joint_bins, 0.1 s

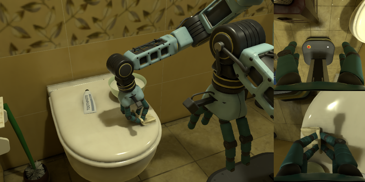R joints 6 44 -15 86 46 -97 8, 357 -399 27, -27 0 -96, 96 0 -27, 0, tips 19 -9 132, 19 7 132, -19 9 132, -19 -7 132. L joints 50 12 -65 111 56 -115 173, 348 -12 232, 0 0 -100, 0 -100 0, 112, tips 19 66 131, 19 -66 131, -19 -66 131, -19 66 131. Torso joints 443. Camera 677 314 629, -34 -77 -54, -91 41 0

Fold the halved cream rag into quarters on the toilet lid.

141 123 123 115 124 128 125 0 128 128 128 128 128 128 128 128 128 128 128 128 128 128 128 128 128 128 128 255 128 128 128 128 128 128 128 128 128 128 128 128 128
